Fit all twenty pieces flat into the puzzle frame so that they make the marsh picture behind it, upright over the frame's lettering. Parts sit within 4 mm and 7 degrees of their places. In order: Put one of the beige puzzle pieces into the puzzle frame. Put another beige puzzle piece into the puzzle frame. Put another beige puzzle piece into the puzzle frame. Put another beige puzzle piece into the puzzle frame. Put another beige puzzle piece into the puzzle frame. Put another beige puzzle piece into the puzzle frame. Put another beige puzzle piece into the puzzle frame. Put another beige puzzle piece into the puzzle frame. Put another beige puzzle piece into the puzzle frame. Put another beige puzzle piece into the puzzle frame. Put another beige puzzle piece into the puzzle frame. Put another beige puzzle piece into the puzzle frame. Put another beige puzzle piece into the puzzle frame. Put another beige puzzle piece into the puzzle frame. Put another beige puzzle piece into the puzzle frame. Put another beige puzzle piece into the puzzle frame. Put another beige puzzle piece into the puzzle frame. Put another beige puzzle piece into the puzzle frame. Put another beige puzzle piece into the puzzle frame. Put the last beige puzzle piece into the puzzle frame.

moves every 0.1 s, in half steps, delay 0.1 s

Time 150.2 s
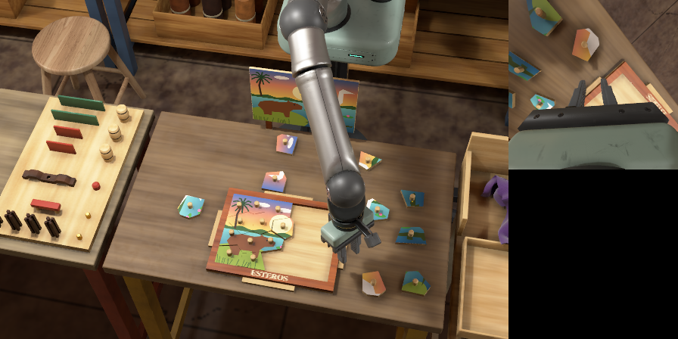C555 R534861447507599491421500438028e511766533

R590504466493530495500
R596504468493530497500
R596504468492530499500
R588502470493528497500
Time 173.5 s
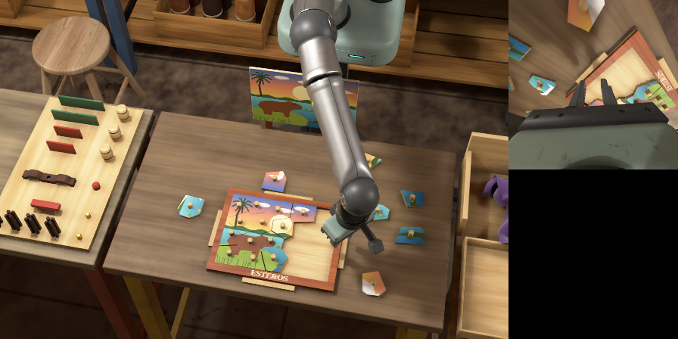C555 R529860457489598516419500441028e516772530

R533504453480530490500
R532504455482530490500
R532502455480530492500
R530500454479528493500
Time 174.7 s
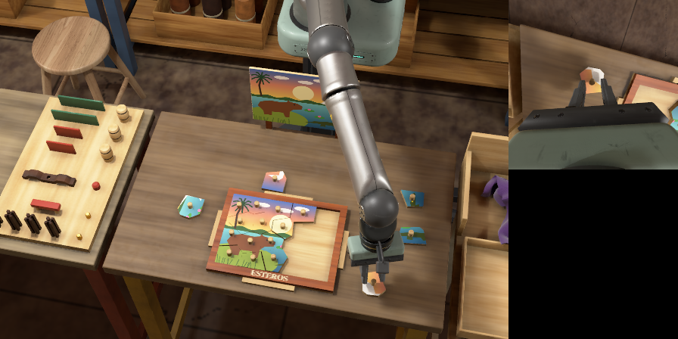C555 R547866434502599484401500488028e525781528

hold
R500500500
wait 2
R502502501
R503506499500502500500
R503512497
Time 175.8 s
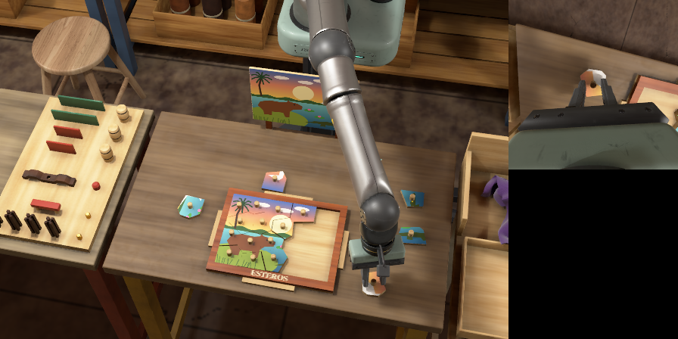C555 R548869434502599484401500489028e525784527

hold
R500502500
hold
hold
hold
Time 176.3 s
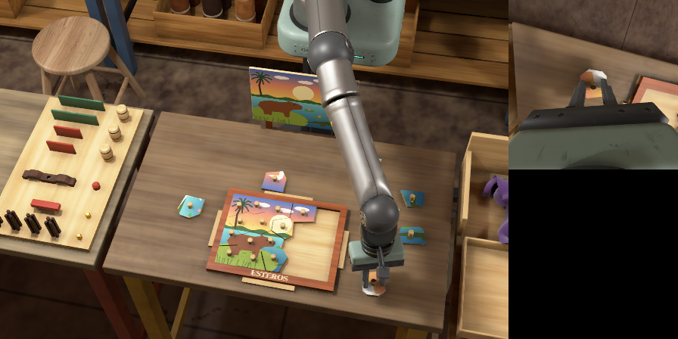C555 R547870434502599484401500489028e525785527

R500500500500500500496
hold
R500500500500500500496
hold
R500500500500500500496
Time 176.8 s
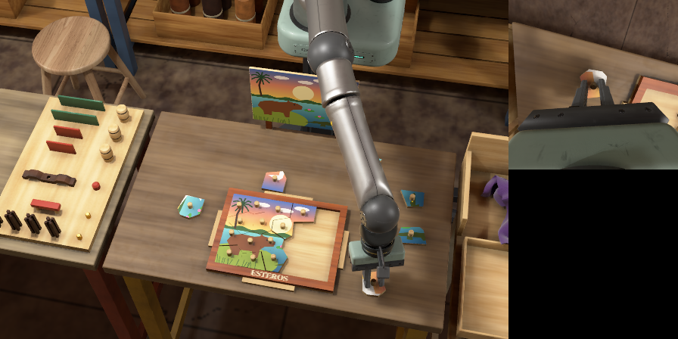C555 R547870434502599484401500489020e525785527

hold
R500500500500500500496
hold
R500500500500500500497
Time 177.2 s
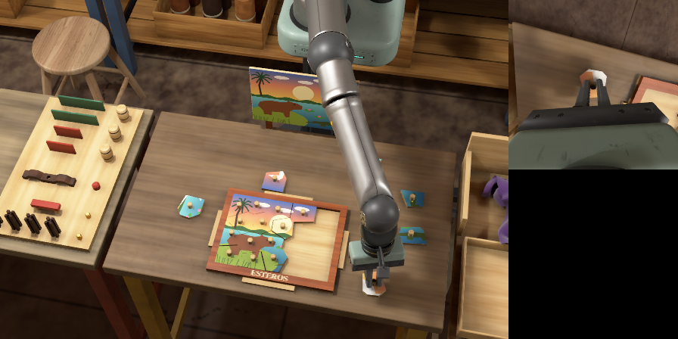C555 R547870434502599484401500489012e525785527

hold
R500500500500500500497
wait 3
R500498500
R500492500
R499482502
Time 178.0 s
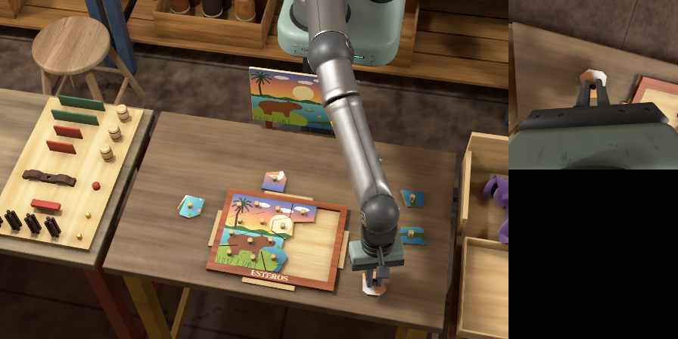C555 R547870434502599484401500489011e525785527

R498470504
R498460506500498500500
R496456509500496500500
R489466515500488500500
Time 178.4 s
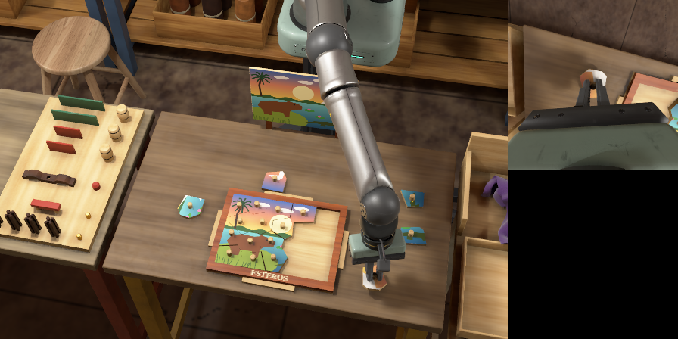C555 R547863434502599484401500488011e524780528

R483478521500480500500
R474490526500472500500
R469498528500466500500
R464502528500466500500
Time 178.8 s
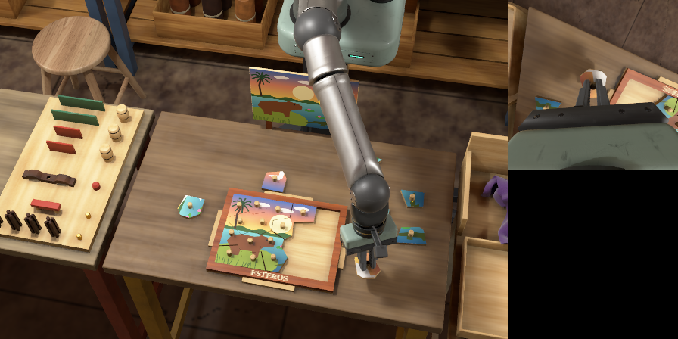C555 R542859439504599484404499471011e518771531

R466502529501466498500
R467500532500464500500
R468498530500464500500
R470496531500466500500
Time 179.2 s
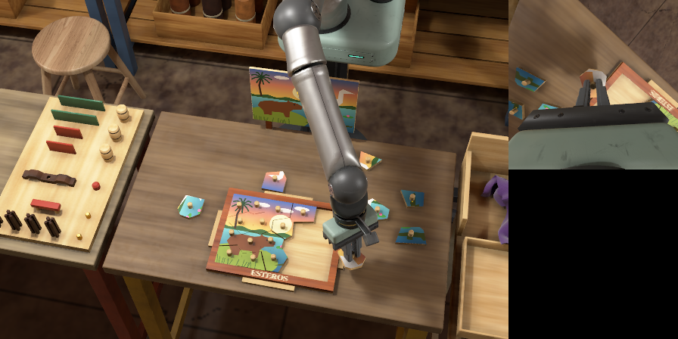C555 R535859445508599485414499449011e508766534

R467498532502466501500
R466498534502464501500
R466500534500464500500
R467500532500464500500
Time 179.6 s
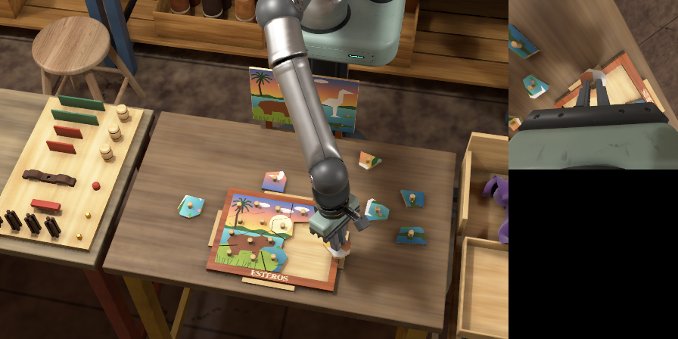C555 R528859452511599488431499428011e498762538

R467500532500466500500
R466500534500466500500e454500522
R465500533500466500500e452502521
R463500532500464500500e459500520
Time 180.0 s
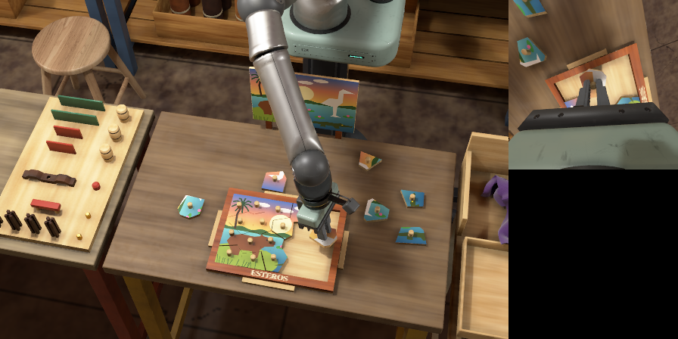C555 R519859460514599491455499411011e489761542

R467502532500466500500
R471506529502470501500
R475510524502474501500
R485518515501484498500
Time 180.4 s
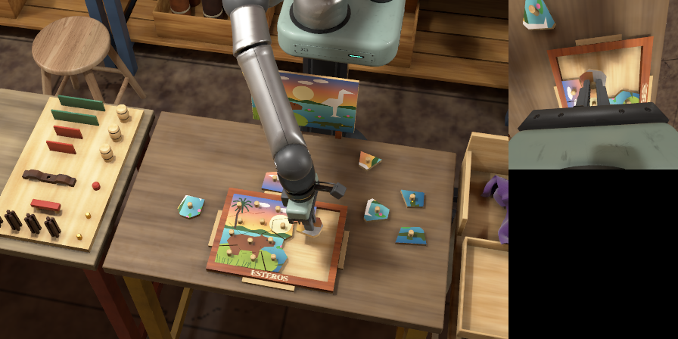C555 R512859466516599496479499402011e481761546

R492524510501494498500
R497526503500498500500
R497520501
R500512500
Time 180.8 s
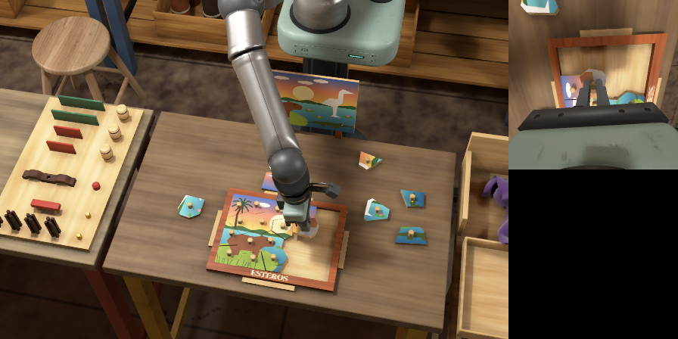C555 R510864468517599496484499401011e478764547

hold
hold
R500500500
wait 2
R502502501
R503502499
R503504497
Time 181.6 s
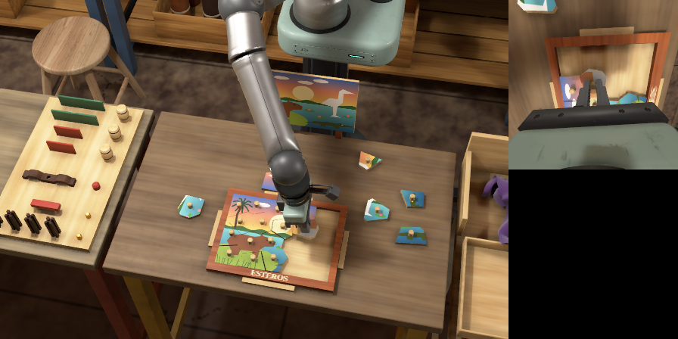C555 R510865468516599496484499401011e478764546

R503504497499500502500
R503506499
R503508499
R502510501
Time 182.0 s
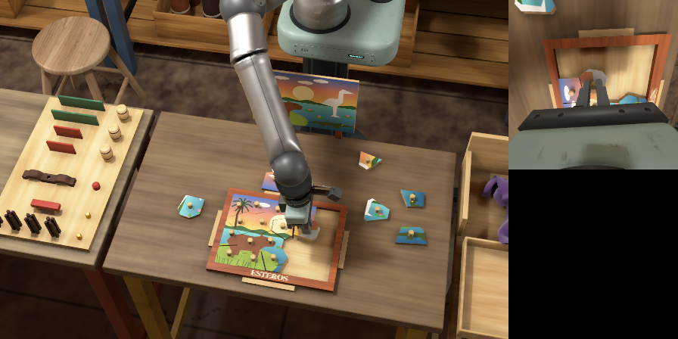C555 R511866468516599496484499401011e479765546

R500510500
R498506504
R497504503
R497502503
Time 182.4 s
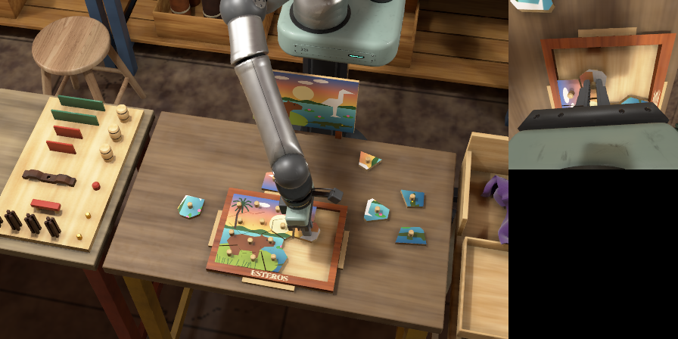C555 R511868468516599496484499401011e479766545

R497502503
hold
hold
hold
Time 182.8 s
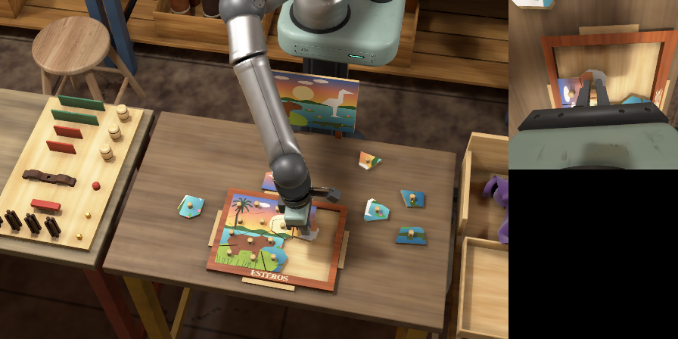C555 R510869469516599496484499401011e479766546

hold
hold
hold
R498500499
R497500501
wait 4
R500500500502500501517
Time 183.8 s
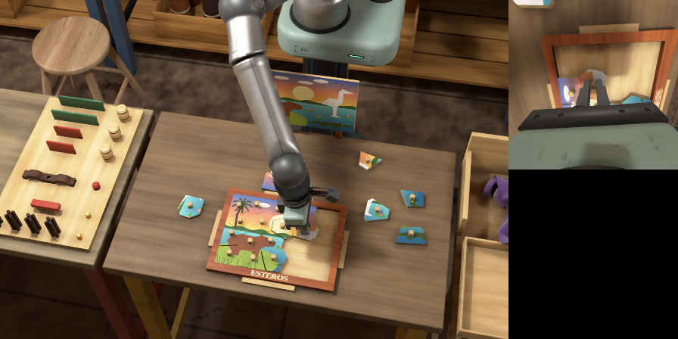C555 R510869469516599496484499401011e478765546

hold
hold
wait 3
R500498500
R501492498
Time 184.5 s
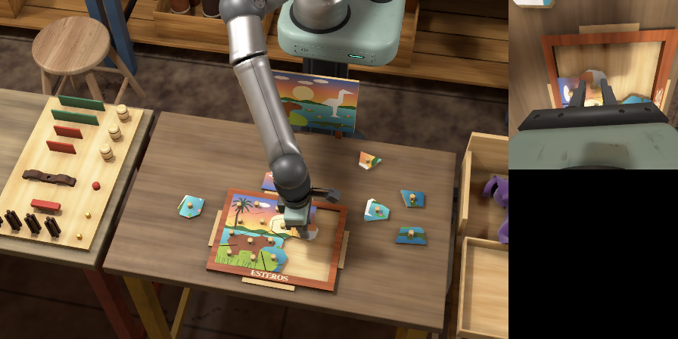C555 R510869469515599497484499401028e479766545

R501480498
R496470498
R483466504
R468468510499502502500
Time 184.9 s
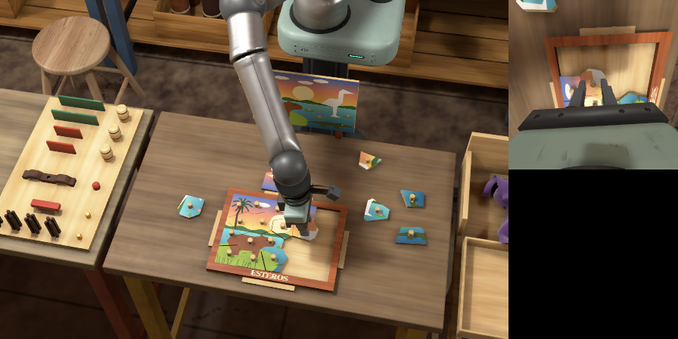C555 R510865468515599497484499401028e479764546

R445478518500504504500
R425490525502504505500e468490530
R411500526502504505500
R405506525502506505500
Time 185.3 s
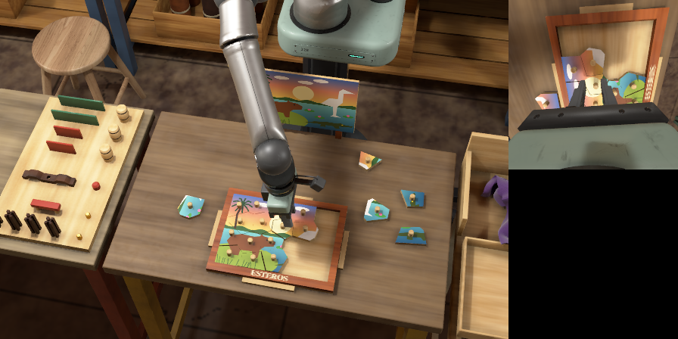C555 R501860471513599497482499402028e474760552

R402506526501506507500
R400506527501506507500
R403500529502506505500
R408496529504506506500
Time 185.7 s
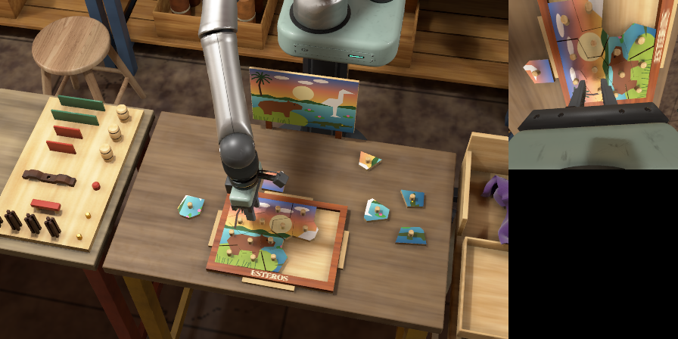C555 R480861477508600497478499402028e467759558

R406496528503506508500e472504525
R404500527501506507500
R407504526502506505500
R415508523502504505500
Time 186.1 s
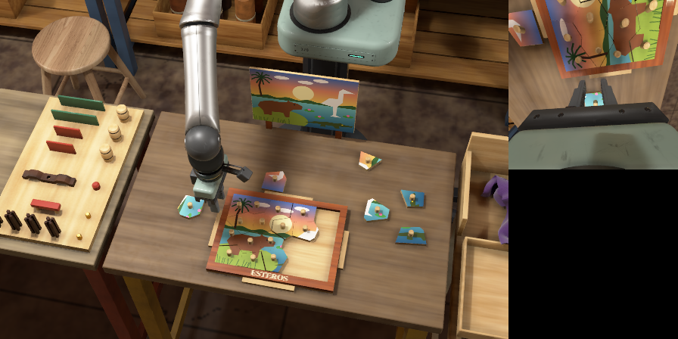C555 R456860483503600499473500404028e461760564

R437514517502504505500
R458518513
R480518507
R492516503499500502500
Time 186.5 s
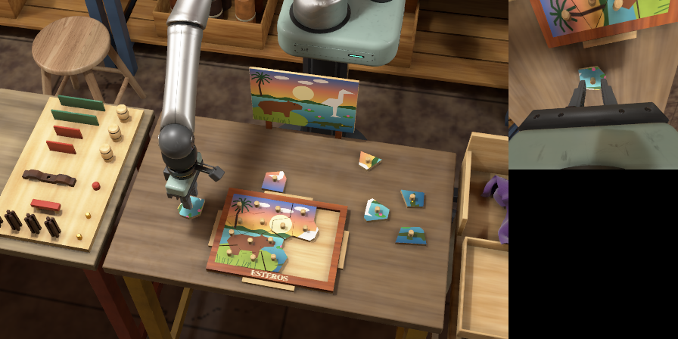C555 R441863487500600500470500405028e457763565

R499512502
hold
hold
hold
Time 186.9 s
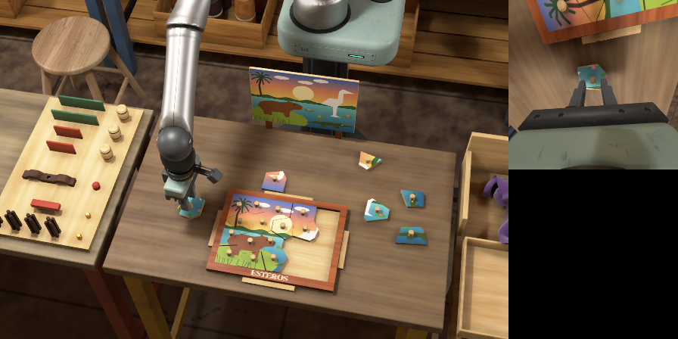C555 R440866488499600500470500405028e457764565

hold
R502504501
R504510500
R504516500
R504520500
R504518500
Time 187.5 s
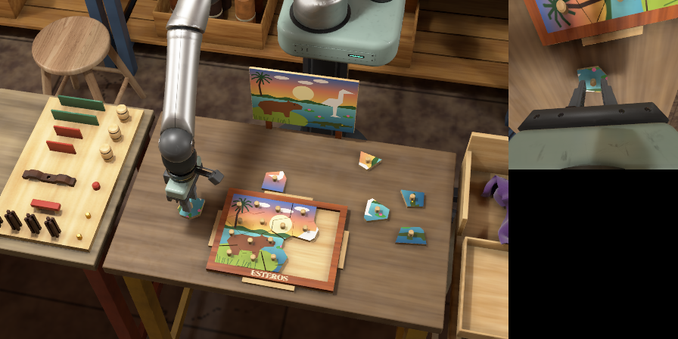C555 R441868488499600500470500405028e457765565

R503514499
R500508500
R500504500
hold
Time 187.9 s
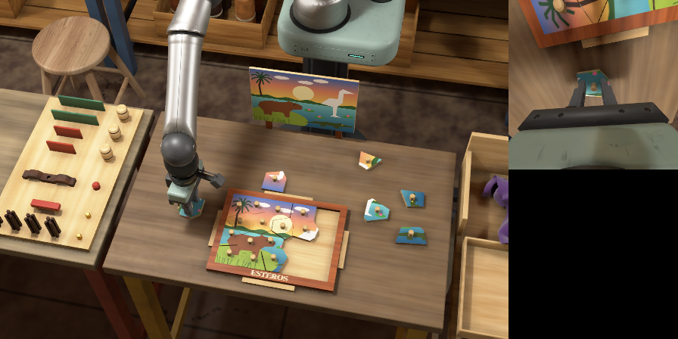C555 R442871488499600500470500405028e457766564

hold
hold
R500504500500500500496
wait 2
R500502500500500500496
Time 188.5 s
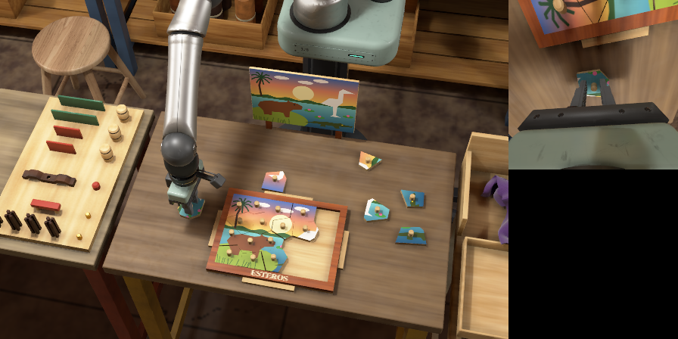C555 R442871488499600500470500405024e457766564

hold
R500502500500500500496
hold
R500504500500500500496
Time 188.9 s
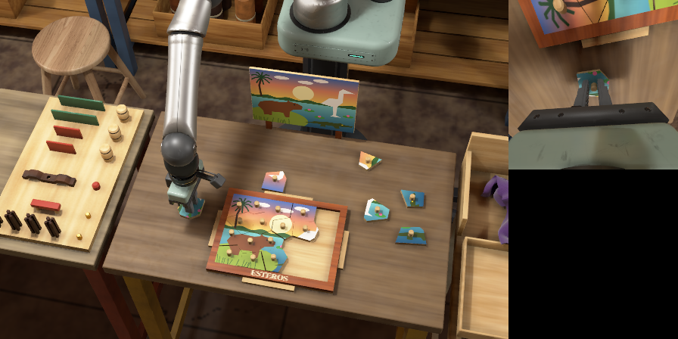C555 R442871488499600500470500405015e457766564

hold
R500504500500500500497
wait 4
R500500500
R499496502
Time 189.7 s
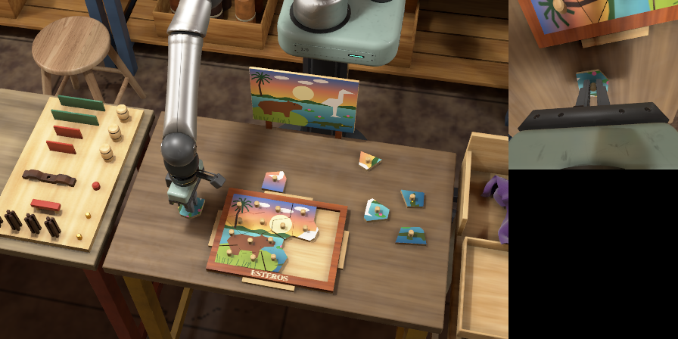C555 R442871488499600500470500405011e457766564

R501484503
R502470501
R503462499500502500500
R506460496500506500500
